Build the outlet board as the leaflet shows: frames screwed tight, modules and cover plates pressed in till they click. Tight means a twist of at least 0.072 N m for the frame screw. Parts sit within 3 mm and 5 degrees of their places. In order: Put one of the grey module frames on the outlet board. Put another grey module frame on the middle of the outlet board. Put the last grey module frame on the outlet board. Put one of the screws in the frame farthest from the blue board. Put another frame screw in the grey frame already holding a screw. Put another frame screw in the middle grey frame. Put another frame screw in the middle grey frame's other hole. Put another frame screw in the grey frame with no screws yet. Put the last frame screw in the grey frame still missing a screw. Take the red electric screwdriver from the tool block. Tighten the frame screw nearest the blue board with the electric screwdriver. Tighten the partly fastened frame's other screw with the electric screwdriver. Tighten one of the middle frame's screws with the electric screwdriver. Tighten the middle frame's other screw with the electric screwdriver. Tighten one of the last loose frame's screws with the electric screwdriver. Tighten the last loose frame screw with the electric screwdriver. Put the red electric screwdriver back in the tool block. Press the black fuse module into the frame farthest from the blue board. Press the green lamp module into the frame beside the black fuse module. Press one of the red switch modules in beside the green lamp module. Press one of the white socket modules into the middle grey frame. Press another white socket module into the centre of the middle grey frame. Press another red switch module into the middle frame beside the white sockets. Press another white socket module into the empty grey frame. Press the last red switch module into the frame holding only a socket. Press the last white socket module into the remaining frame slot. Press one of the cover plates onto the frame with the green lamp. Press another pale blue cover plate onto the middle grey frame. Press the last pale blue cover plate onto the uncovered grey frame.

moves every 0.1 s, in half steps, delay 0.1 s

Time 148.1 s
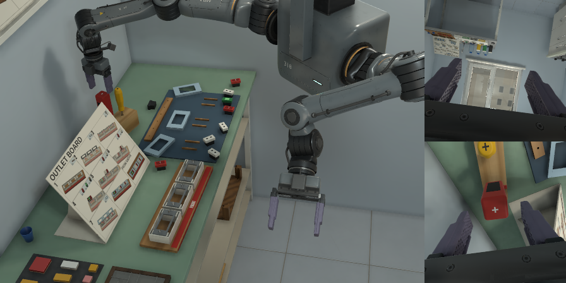C538 R373786710500600500587500451073e445703711 L525743479477550416596500473094e595665514

hold
hold
hold
R500504500
R502518500500504500500
R504536498500508500500
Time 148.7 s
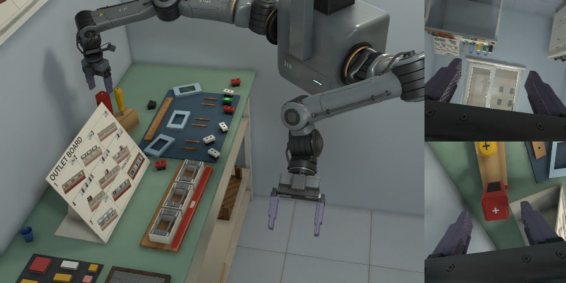C538 R373786710500600500587500451073e445703711 L525743479477550416596500473094e595665514

R502552498
R500560498500504500500
R500562498
R500560498
R500548500
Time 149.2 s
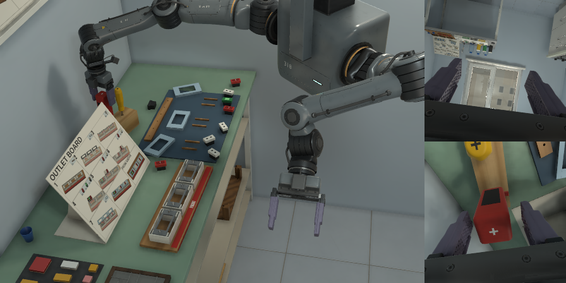C538 R373799709500600500585500447073e444711710 L525743478477550416596500473094e595665514

R498532500
R498514500
hold
hold
R500500500500500502460
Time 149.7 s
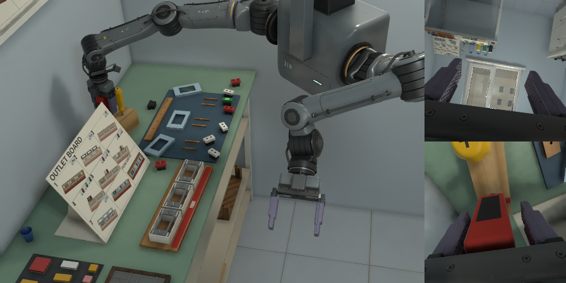C538 R373808709500600500585500447073e444716707 L525743479477550416596500473094e595665514

R500500500500500500460
R500500500500500500460
hold
hold
R500500502500500500460
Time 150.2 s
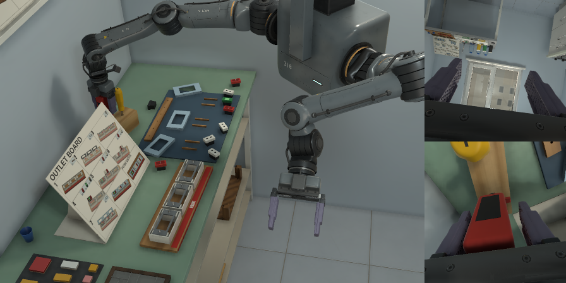C538 R373808709500600500585500447060e444715708 L525743478477550416596500473094e595665514

R500500500500500500460
R502500500500500500490
R502500500500500498490
R502500500500500498490
R502500498
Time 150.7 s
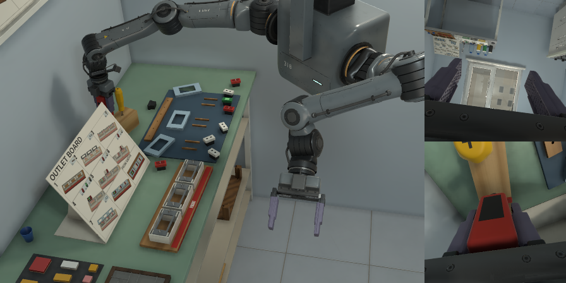C538 R373808709500600500585501447047e444716708 L525743479477550416596500473094e595665514

hold
hold
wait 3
R502490498
R502478498
R498456500498500500500
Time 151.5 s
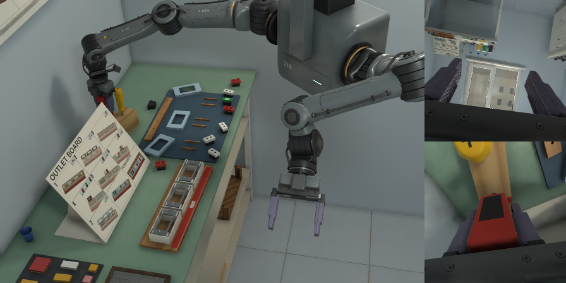C538 R373808709500600501585501447047e444715708 L525743478477550416596500473094e595665514

R498440502
R498430500
R502428498
R517448490500498500500
R534472477500496500500e523470556
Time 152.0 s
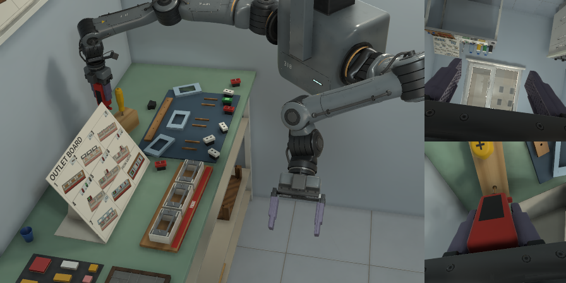C538 R373792709500600500585500447047e445707712 L525743478477550416596500473094e595665514

R558488462500496500500e531480571
R578494447498494500500e537492576
R584496442498492500500
R586498440500492498500
R585498436498492498500
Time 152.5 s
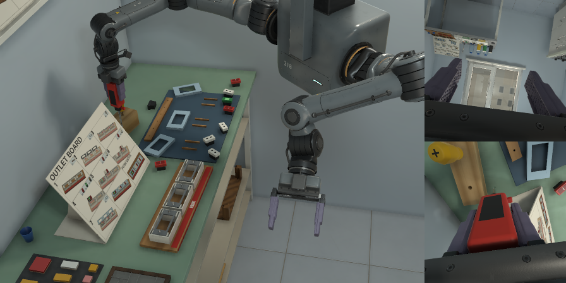C538 R390788698499600500588501452046e454703731 L525743479477550417596500473094e595665514

R587500436498492498500
R586500440500492498500
R586500440500492498500
R588500440500492498500e502496502
R588500438498492498500e497490492
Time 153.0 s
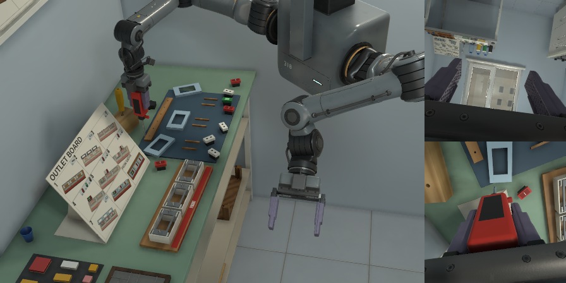C538 R414788681499600500591501459046e458704737 L525743478477550416596500473094e595665514

R587500436498492498500
R586500438500492498500e484486474
R588498438500492498500e481480468
R586498440500492498500e478484462
R584500442500492498500e474488453
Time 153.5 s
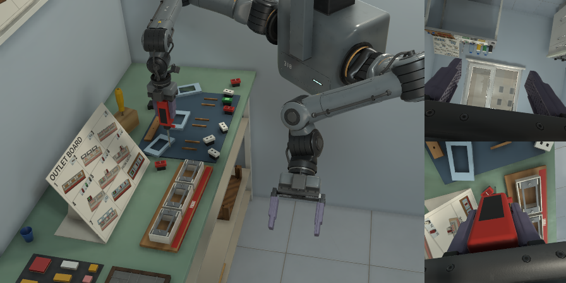C538 R436788666499600500594501465046e455701732 L525743479477550416596500473094e595665514

R578504443500492500500e473486451
R558512462500494498500
R536518477
R515510489
hold
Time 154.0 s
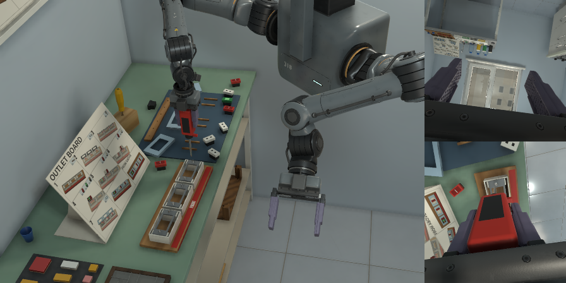C538 R457791652500600500596500471046e449699721 L525743479477550416596500473094e596665514

hold
R498508504498500500500
R495514506
R497512506
R500508502
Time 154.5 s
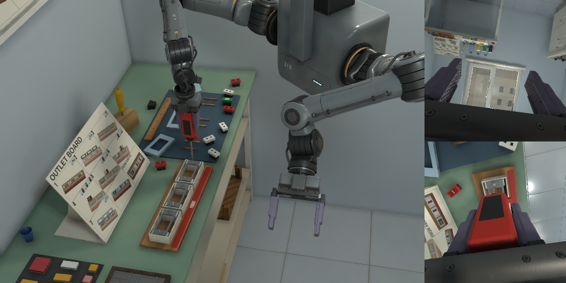C538 R457793652500600499596499471046e449700721 L525743479477550416596500473094e596665514

R500506500
R500504498
R500504498
R500506500
R500508502
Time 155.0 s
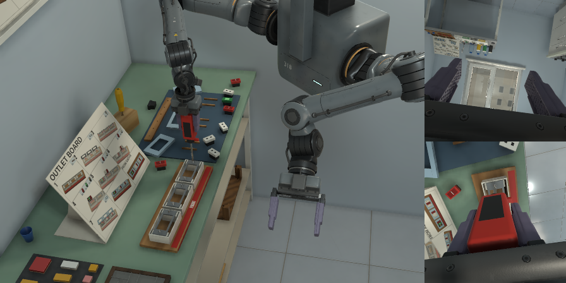C538 R457795652500600499596499471046e449701721 L525743479477550416596500473094e596665514

R500510500
R502512500
R502516500
hold
hold
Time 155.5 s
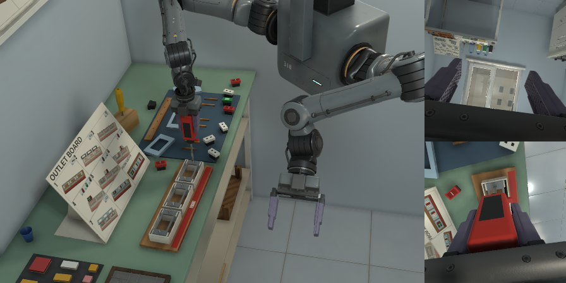C538 R457796652501600500596499471046e449701720 L525743479477550416596500473094e595665514

R504516500
hold
R504518502
R502518502
hold
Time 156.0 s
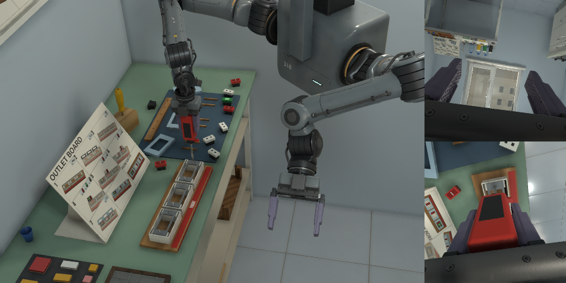C538 R457796652501600500596499471046e449702720 L525743479477550416596500473094e596665514

R504518500
hold
hold
hold
hold
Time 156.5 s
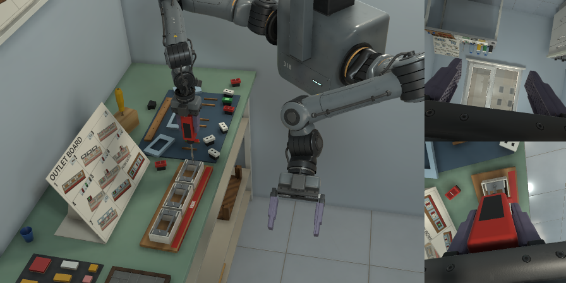C538 R457796652501600500596499471046e449702720 L525743479477550416596500473094e596665514

hold
hold
hold
R504516500
hold
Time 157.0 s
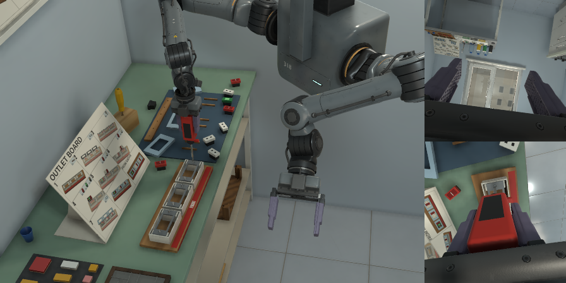C538 R457796652501600500596499471046e449702720 L525743479477550416596500473094e596665514

hold
R504516500
hold
R502516500
R502518502
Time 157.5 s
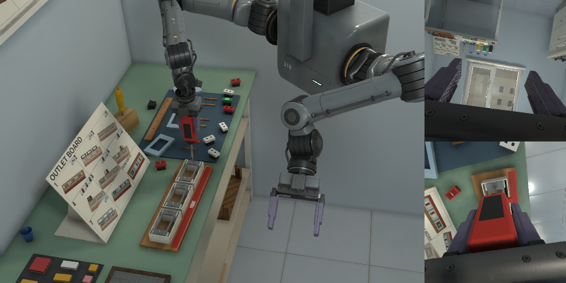C538 R457797652500600500596500471046e448702720 L525743479477550416596500473094e596665514

hold
hold
hold
hold
hold
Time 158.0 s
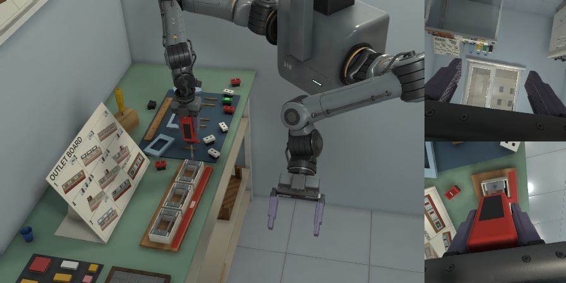C538 R457797652501600500596499472046e449702720 L525743479477550416596500473094e596665514

hold
hold
hold
hold
hold
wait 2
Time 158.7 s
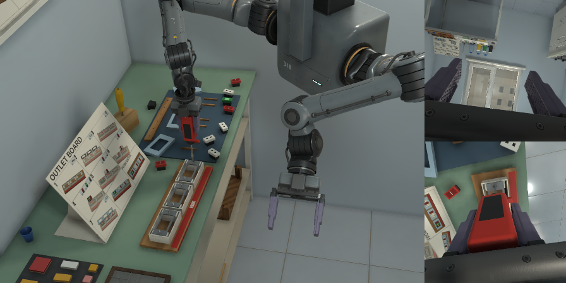C538 R457797652501600500596499473046e449702720 L525743479477550416596500473094e596665514

hold
R504514500
R502508500
R502500500
R502496500498496500500
R500496498498488500500
R500492498500486500500
R500490498500488500500
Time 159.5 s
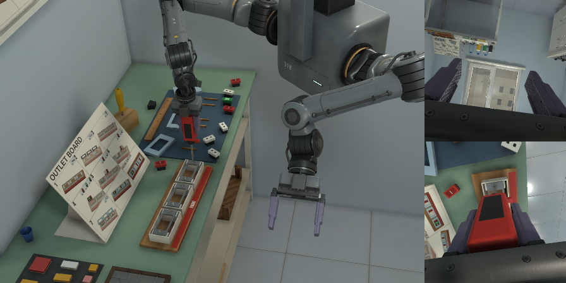C538 R457797653500600499597500477046e449702721 L525743479477550417596500473094e596665514

R500488500498492500500
R498484500
R497476492
R494468479502502500500e492478477
R485476452502508500500e483468448
